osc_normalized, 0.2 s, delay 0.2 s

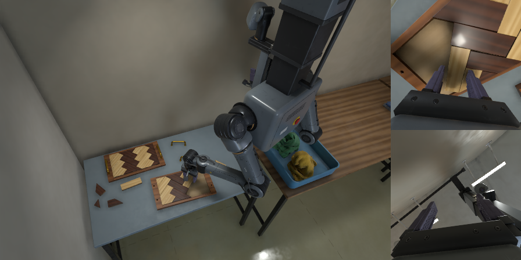R 267 -229 557, 17 13 98, -8 99 -12, 94. L 209 295 36, 0 0 -100, 93 37 0, 52. Camera -336 798 1305, 48 -46 -75, -66 -75 4

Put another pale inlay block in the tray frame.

[0.000, 0.000, 0.000, 0.000, 0.000, 0.000, -1.00, 0.015, 0.007, 0.040, 0.000, 0.000, 0.000, -0.11]
